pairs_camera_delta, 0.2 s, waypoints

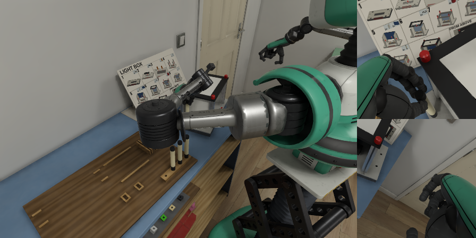R 467 -285 1054, 0 80 60, -77 -38 51, 30, tips 16 16 107, 16 78 108, 7 43 74, -10 40 66, -21 39 60. L 39 -78 948, 16 58 80, 83 36 -43, 9, tips 16 -33 124, 25 -57 126, 7 -56 125, -10 -43 56, -22 -42 51. Base. Camera 1554, -1 -80 -60

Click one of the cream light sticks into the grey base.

R: position x=+0 y=+0 z=+0 rotation rx=-0.1 ry=-0.5 rz=-0.6 grip=+1 thumb thumb_x=+0 thumb_y=+0 thumb_z=+0 index index_x=+0 index_y=+0 index_z=-1 middle middle_x=+0 middle_y=+0 middle_z=+0 ring ring_x=+0 ring_y=+0 ring_z=+0 little little_x=+1 little_y=+0 little_z=-1 | L: position x=+1 y=+0 z=+7 rotation rx=+0.2 ry=-0.6 rz=+0.8 grip=-9 thumb thumb_x=+4 thumb_y=-22 thumb_z=-8 index index_x=-4 index_y=+13 index_z=-5 middle middle_x=-1 middle_y=+10 middle_z=-5 ring ring_x=+0 ring_y=+0 ring_z=+0 little little_x=+1 little_y=+1 little_z=+1 | base forward=+0 left=-1 turn_left=+0.0
